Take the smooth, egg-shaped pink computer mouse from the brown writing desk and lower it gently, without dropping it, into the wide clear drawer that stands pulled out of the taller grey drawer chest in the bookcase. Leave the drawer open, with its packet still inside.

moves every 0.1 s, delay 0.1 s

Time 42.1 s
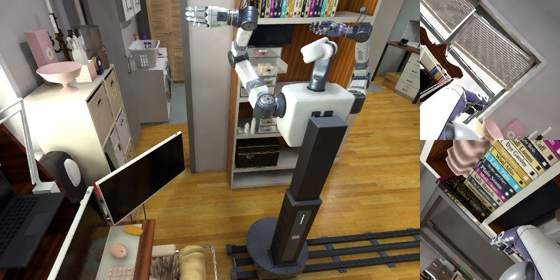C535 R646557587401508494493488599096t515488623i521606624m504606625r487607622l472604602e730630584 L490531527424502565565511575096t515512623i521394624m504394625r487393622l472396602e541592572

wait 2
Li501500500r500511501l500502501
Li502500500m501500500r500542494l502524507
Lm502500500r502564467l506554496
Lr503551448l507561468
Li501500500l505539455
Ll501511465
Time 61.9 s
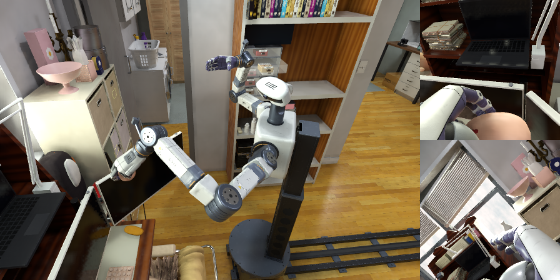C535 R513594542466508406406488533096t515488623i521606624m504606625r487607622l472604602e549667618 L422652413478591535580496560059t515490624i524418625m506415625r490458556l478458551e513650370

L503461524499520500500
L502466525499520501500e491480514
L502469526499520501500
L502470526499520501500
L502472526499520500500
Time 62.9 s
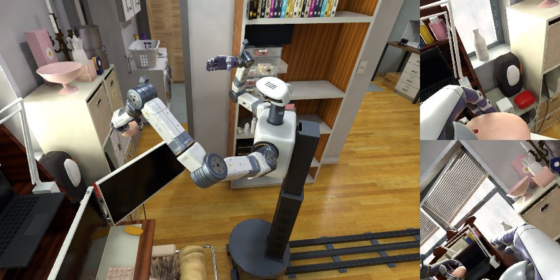C535 R513594542466508406406488533096t515488623i521606624m504606625r487607622l472604602e549667618 L425620439504592538600498494059t515490624i524418625m506415625r490458556l478458551e502632388

L502475524499518500500
L502479521499515500500
L501483516499512500500
L501488511499509500500
L501493507500505500500
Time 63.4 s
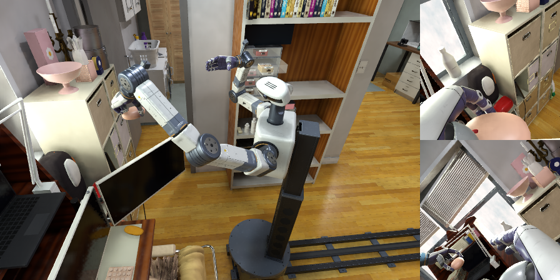C535 R513594542466508406406488533096t515488623i521606624m504606625r487607622l472604602e549667618 L426609450514593534595498467059t515490624i524418625m506415625r490458556l478458551e497623404

hold
L500499500
hold
hold
hold
B500500497
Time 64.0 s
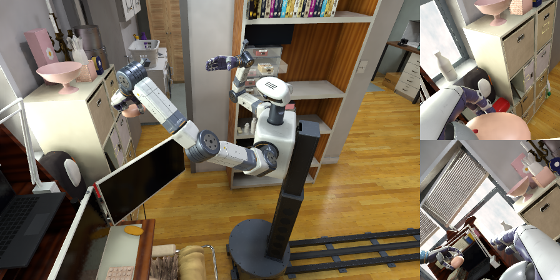C535 R513594542466508406406488533096t515488623i521606624m504606625r487607622l472604602e549667618 L426608451515593533594498465059t515490624i524418625m506415625r490458556l478458551e496621407

B500500491
B500500485
B500500478
B500500472
B500500466
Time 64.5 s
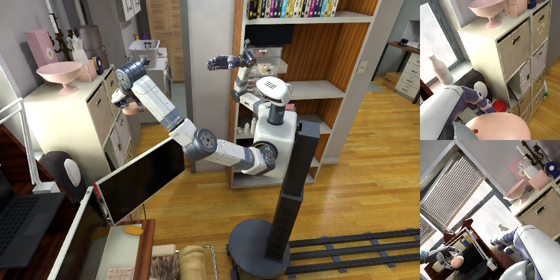C535 R515594545462508408408488537096t515488623i521606624m504606625r487607622l472604602e555667620 L425608457516593533592498461059t515490624i524418625m506415625r490458556l478458551e493621411

B500500460
B500500454
B500500449
B500500444
B500500439
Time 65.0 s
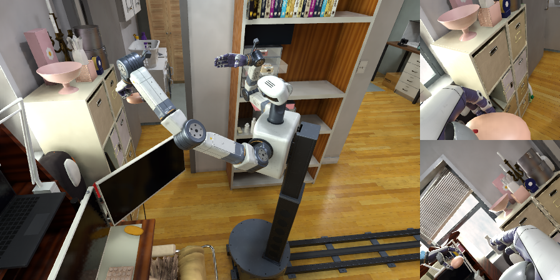C535 R525594557448508415415488551096t515488623i521606624m504606625r487607622l472604602e575667624 L422608483521593530585498448059t515490624i524418625m506415625r490458556l478458551e483621428

B500500434
B500500430
B500500426
B500500423
B500500420
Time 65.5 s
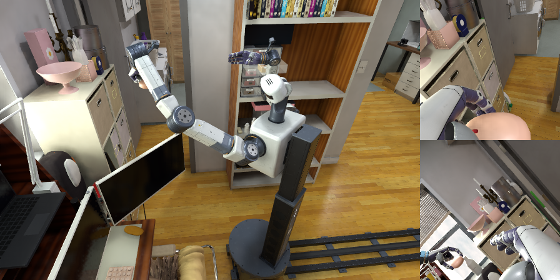C535 R544594572429508430429488570096t515488623i521606624m504606625r487607622l472604602e609667625 L427608525528593524570498428059t515490624i524418625m506415625r490458556l478458551e472621456

B500500417
B500500415
B500500414
B500500412
B500500411
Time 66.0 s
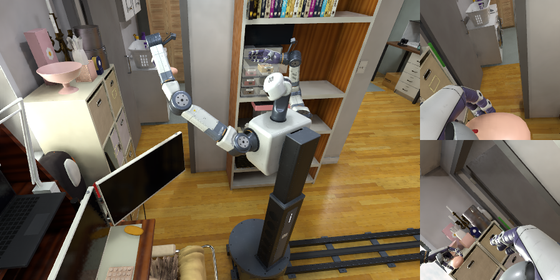C535 R571594583411508454454488588096t515488623i521606624m504606625r487607622l472604602e650667614 L446608574533593514545498411059t515490624i524418625m506415625r490458556l478458551e468621494

B500500412
B500500412
B500500412
B500500414
B500500415
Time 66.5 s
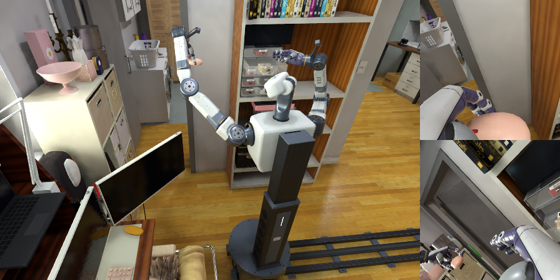C535 R603594585401508485484488598096t515488623i521606624m504606625r487607622l472604602e687667590 L481608616536593503514497401058t515490624i524418625m506415625r490458556l478458551e477621534

B500500418
B500500420
B500500423
B500500427
B500500431
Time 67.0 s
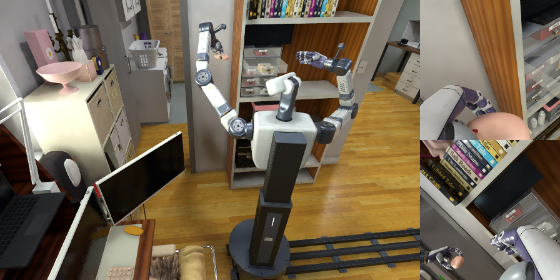C535 R632594578401508515514488598096t515488623i521606624m504606625r487607622l472604602e713667557 L525608644535593492484498401058t515490624i524418625m506415625r490458556l478458551e496621567

B500500435
B500500440
B500500445
B500500450
B500500455
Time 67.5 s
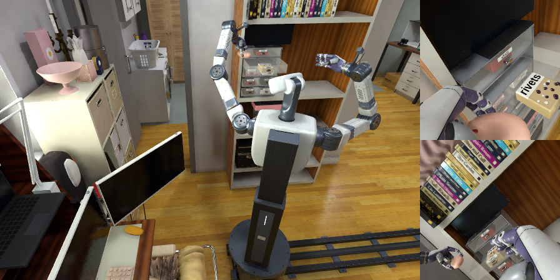C535 R652594567408508537536488592096t515488623i521606624m504606625r487607622l472604602e726667528 L563608656533593484462498408058t515490624i524418625m506415625r490458556l478458551e517621587

B500500461
B500500467
B500500473
B500500479
B500500485
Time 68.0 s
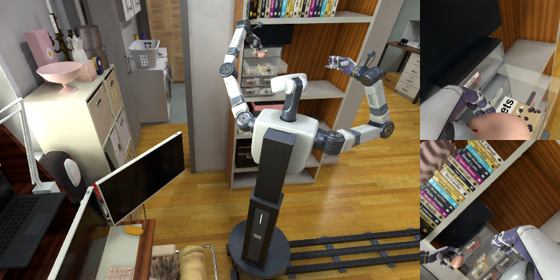C535 R662594558414508550549488587096t515488623i521606624m504606625r487607622l472604602e731667509 L586608658530593480450498414058t515490624i524418625m506415625r490458556l478458551e532621597

B500500492
hold
hold
L510500502
L523500503500499500500
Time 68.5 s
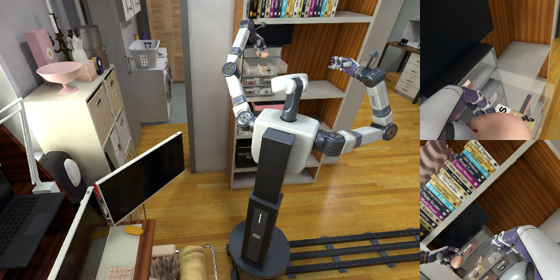C535 R664594556415508552551488585096t515488623i521606624m504606625r487607622l472604602e731667505 L591608659530593479447498415058t515490624i524418625m506415625r490458556l478458551e535621599

L539500505500499501500
L549500506501499501500
L554500507501499501500
L552502507501498501500
L542512507
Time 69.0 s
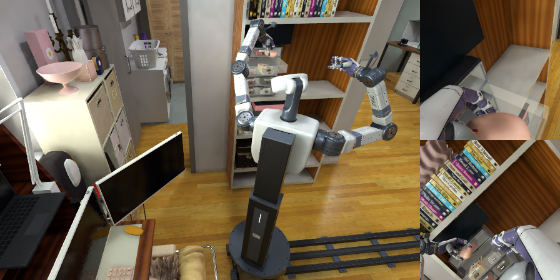C535 R664594556415508552551488585096t515488623i521606624m504606625r487607622l472604602e731667505 L610608661529593480448498414058t515490624i524418625m506415625r490458556l478458551e551618599

L529523507
L513530508
L503530509e478517512
L498525507
L499517504
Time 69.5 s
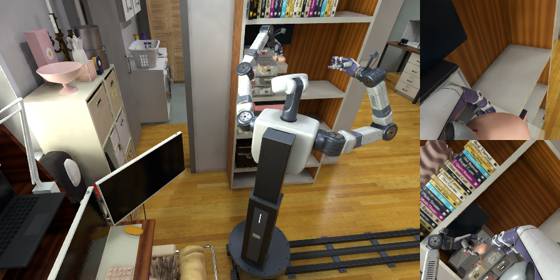C535 R664594556415508552551488585096t515488623i521606624m504606625r487607622l472604602e731667505 L623619665529594481450498414058t515490624i524418625m506415625r490458556l478458551e555623602

L501508501
L501502500
hold
hold
L499500500
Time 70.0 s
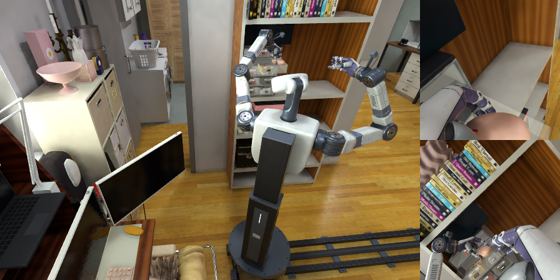C535 R664594556415508552551488585096t515488623i521606624m504606625r487607622l472604602e731667505 L623624666529594481450498414058t515490624i524418625m506415625r490458556l478458551e552626604

L500501500
L501503500
L501505500
L501506501
L500506501
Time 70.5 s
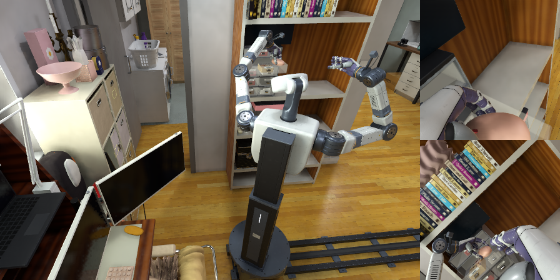C535 R664594556415508552551488585096t515488623i521606624m504606625r487607622l472604602e731667505 L623625667529594481450498414058t515490624i524418625m506415625r490458556l478458551e551626604

L501505501
L501505500
L501505500
L501506500
L501506501
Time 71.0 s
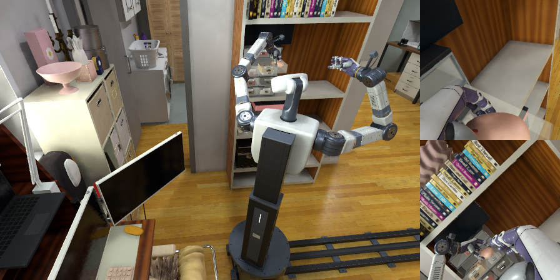C535 R664594556415508552551488585096t515488623i521606624m504606625r487607622l472604602e731667505 L623628667529594481450498414058t515490624i524418625m506415625r490458556l478458551e550628605

L500506500
L500506500
L500505500
L500505500
L500505500
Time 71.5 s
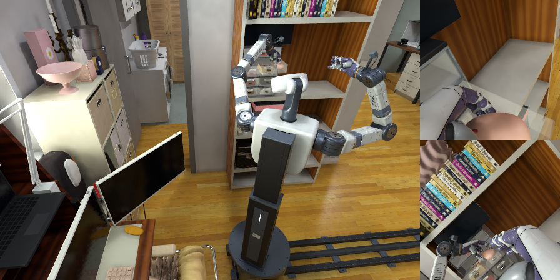C535 R664594556415508552551488585096t515488623i521606624m504606625r487607622l472604602e731667505 L624631667529594481450498414058t515490624i524418625m506415625r490458556l478458551e548630606

L500506500
L500505500
L500504500
L500503500
L500503500
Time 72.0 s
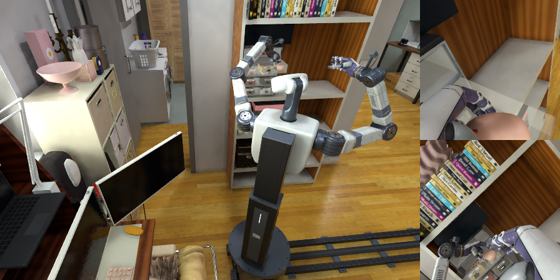C535 R664594556415508552551488585096t515488623i521606624m504606625r487607622l472604602e731667505 L624634667529594481450498414058t515490624i524418625m506415625r490458556l478458551e546632607

L500503500
L500503500
L500500500
L501499500
hold
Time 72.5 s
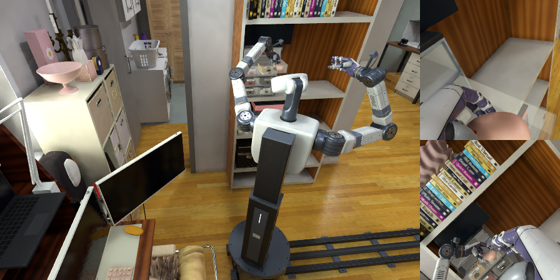C535 R664594556415508552551488585096t515488623i521606624m504606625r487607622l472604602e731667505 L623635667529594481450498414058t515490624i524418625m506415625r490458556l478458551e546632607

hold
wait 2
Lt500484498i499509499m500508499r500499500
Lt500495500i500503500m500502500r500499500
Lt500501500i500499500m500499500r500501500
Lt500503500i500496500m500497500r500501500
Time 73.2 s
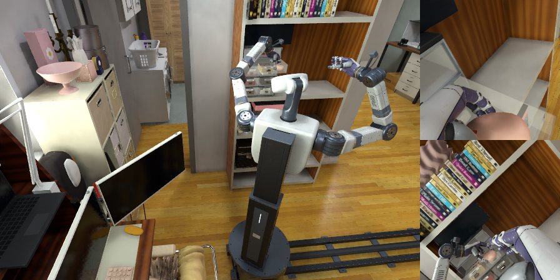C535 R664594556415508552551488585096t515488623i521606624m504606625r487607622l472604602e731667505 L624634667529594481450498414060t515491624i524417625m506415625r490457556l478458551e546632607

Lt500504500i500495500m500495500
hold
Li500497500m500499500r500500502l500501501
Li500499500m500501500r500500504l500501503
Lr500501503l501502506
